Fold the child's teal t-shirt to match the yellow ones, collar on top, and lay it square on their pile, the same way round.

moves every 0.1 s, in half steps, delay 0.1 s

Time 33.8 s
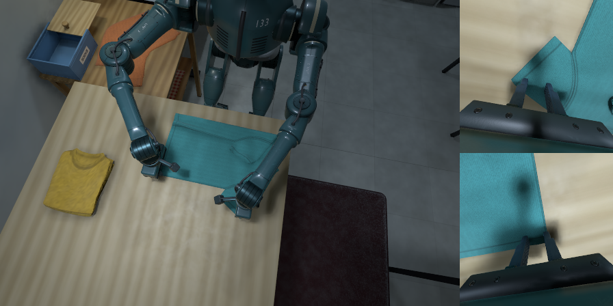C571 R441720308501600499482499402030e414657378 L516722276500600500518500598034e555659339

R500510500500500500490 L501508498500500500490
R500508500500500500490 L501508498500500500490
R498508499500500500492 L500508500500500500492
R498508499500500500495 L502508501500500500493
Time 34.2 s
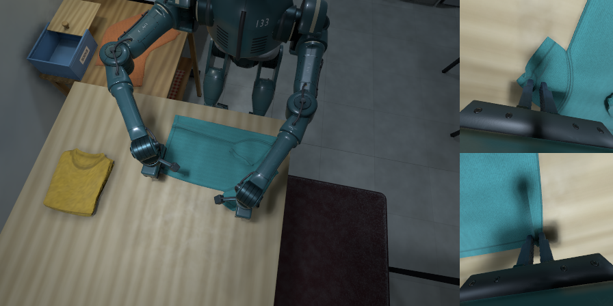C571 R441720308501600499482499402011e414657378 L516722276500600500518500598015e556659339

hold
L501510498502500501495
hold
R498510499 L500508500
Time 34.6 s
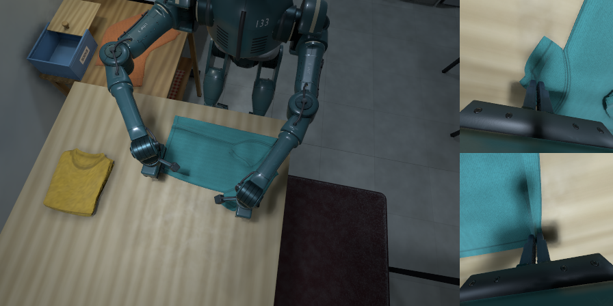C571 R441720308501600499482499402005e414657378 L516722276499600500518500598004e556659339

R498510499502500501490 L500508500501500498500
hold
hold
R498508499 L500510500
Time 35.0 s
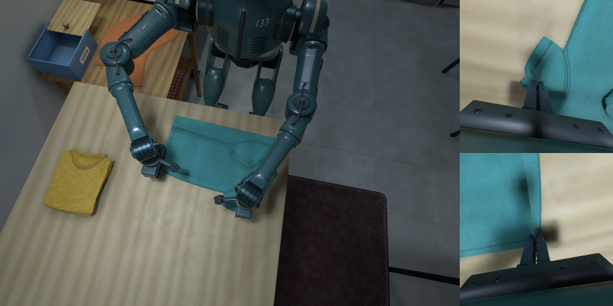C571 R441720308501600499482499402004e414657378 L516722276500600500518500598003e555659339

hold
hold
L500508500
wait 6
L500510500
hold
hold
L502508501500500500500
R498508501498502499500 L501504502
R499506502496502501500 L501498504498500501500
R499502502 L502492507496500501500
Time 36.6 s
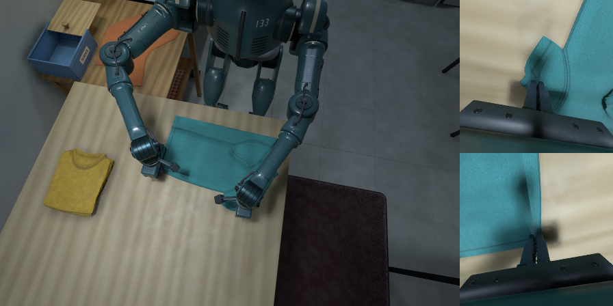C571 R441720308501600498481498402004e414656378 L516722276500600500518500598003e556658339

R499498504495500503500 L504484509496500501500
R500496506493500502500 L503476513494500500500
R500490506491500502500 L504468518491500502500
R502488507489500501500 L505466520489500503500
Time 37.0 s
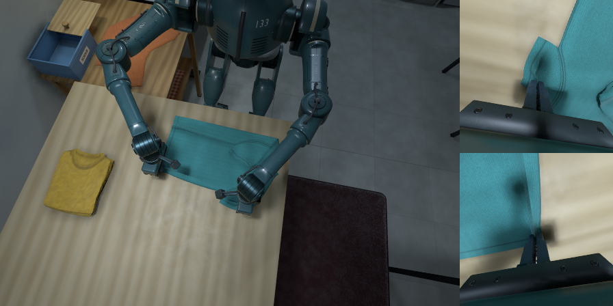C571 R441719309500600494481494402004e412656380 L516718278499600495518505598003e565655338

R502486509487502503500 L508464525489500503500
R503484513487500503500 L506464531489500503500
R502484515487500503500 L507464535487500503500
R504488516487500503500 L509468537487500503500
